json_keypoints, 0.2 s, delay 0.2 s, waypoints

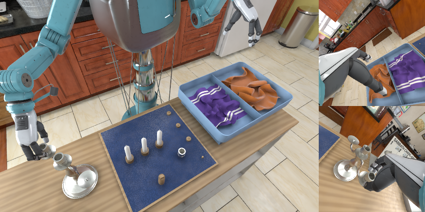R 247 -633 184, -1 -1 -100, 83 -56 -1, 37, tips 15 21 124, 24 73 126, 6 73 125. L 448 127 372, 0 0 -100, -100 0 0, 96, tips 15 12 123, 21 -106 124, 4 -106 125. Base. Camera 702 -559 713, -46 46 -75, 69 72 2
{"right": {"points": [248.1, -631.7, 303.9, 222.8, -616.5, 184.1, 270.3, -648.6, 183.7], "thumb": [15.1, 20.5, 124.2], "index": [23.6, 72.8, 125.5], "middle": [6.2, 73.0, 125.4]}, "left": {"points": [447.9, 126.6, 491.8, 389.8, 126.5, 371.9, 505.8, 126.5, 371.8], "thumb": [15.1, 12.0, 123.1], "index": [21.2, -105.7, 124.2], "middle": [4.1, -106.2, 125.3]}, "base": [0.0, 0.0, 0.000]}

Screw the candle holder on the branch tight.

{"right": {"points": [246.8, -635.3, 303.9, 226.8, -642.0, 184.0, 265.2, -629.4, 183.7], "thumb": [15.1, 30.8, 124.2], "index": [23.7, 66.2, 125.5], "middle": [6.2, 62.7, 125.4]}, "left": {"points": [448.4, 126.7, 492.3, 390.4, 126.7, 372.3, 506.4, 126.7, 372.3]}, "base": [0.2, 0.2, 0.000]}
